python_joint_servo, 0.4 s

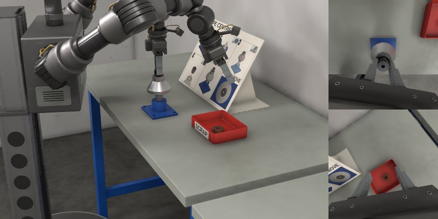R joints 131 33 -117 95 -71 10 -27, 627 -280 204, 44 -1 -90, -3 -100 0, 62. L joints 147 -13 -125 100 -29 47 -143, 413 -64 165, 0 0 -100, 9 -100 0, 29. Torso joints 620. Base. Camera 304 -1870 754, 6 92 -38, 100 -8 -2
right.servo_j([2.288, 0.569, -2.039, 1.664, -1.239, 0.181, -0.467])
right.gripper.move(0.062)
left.servo_j([2.572, -0.224, -2.175, 1.745, -0.515, 0.817, -2.503])
left.gripper.move(0.029)
torso.move(0.620)
base.move(0.000, 0.000, 0.000)

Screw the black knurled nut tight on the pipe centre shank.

right.servo_j([2.289, 0.569, -2.038, 1.665, -1.239, 0.181, -0.466])
left.servo_j([2.580, -0.226, -2.180, 1.752, -0.501, 0.814, -2.556])
left.gripper.move(0.044)
